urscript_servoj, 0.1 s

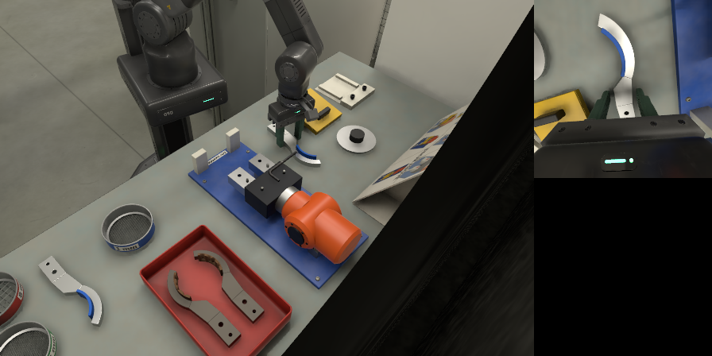R joints -32 43 102 0 34 -150, 453 164 15, 0 -1 -100, 3 -100 1, 47. Torso joints 436. Base. Camera 1059 -277 723, -55 34 -76, 51 86 2
servoj([-0.5510, 0.7537, 1.7884, -0.0074, 0.6010, -2.6143])
rq_move(146)
set_torso([0.436])
set_base([0.000, 0.000, 0.0000])

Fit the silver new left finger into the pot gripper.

servoj([-0.5491, 0.7591, 1.7893, -0.0074, 0.5936, -2.6163])
